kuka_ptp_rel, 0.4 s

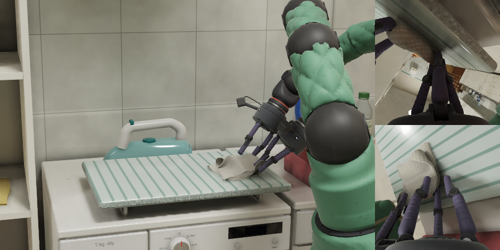R joints -12 56 12 64 25 51 82, 625 119 99, -8 62 -78, 99 10 -3, 31. L joints -25 46 25 82 -64 80 42, 521 116 88, 9 76 -65, -42 -56 -71, 7. Torso joints 246. Camera -949 758 592, 93 -28 -24, -28 -96 1

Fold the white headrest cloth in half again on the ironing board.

R: PTP_REL {A1 3.00, A2 2.50, A3 -2.49, A4 -4.54, A5 4.23, A6 7.54, A7 -3.24}
R: GRIP(35.8)
L: PTP_REL {A1 -1.00, A2 5.92, A3 -0.53, A4 -4.39, A5 -1.34, A6 7.49, A7 0.58}
L: GRIP(6.6)
